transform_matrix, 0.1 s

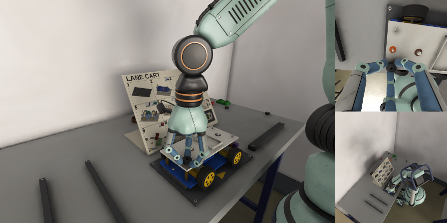R 218 228 93, 0 -1 -100, -40 -92 1, 21, tips 0 -17 146, 15 9 146, -19 9 146. Base. Camera -20 488 360, 71 -60 -37, -64 -77 0
matrix: 0.917 -0.399 -0.001 0.218 -0.399 -0.917 -0.005 0.228 0.001 0.005 -1.000 0.093; gripper: 0.021; thumb: 0.000 -0.017 0.146; index: 0.015 0.009 0.146; middle: -0.019 0.009 0.146
base: 0.000 0.000 0.000

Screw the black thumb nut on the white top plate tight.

matrix: 0.989 -0.148 0.000 0.216 -0.148 -0.989 -0.005 0.227 0.001 0.005 -1.000 0.093; gripper: 0.027; thumb: 0.000 -0.021 0.146; index: 0.018 0.011 0.146; middle: -0.022 0.012 0.146
